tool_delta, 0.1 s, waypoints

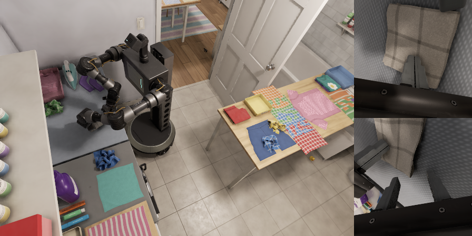R -434 1349 875, -33 81 -49, 45 59 67, 51. L -535 1378 831, -9 89 45, 54 42 -73, 0. Base. Camera 2238, 8 83 56, 100 -9 0

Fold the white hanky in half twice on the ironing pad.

R500502497500500501500 L504495493490500500515 B500500500
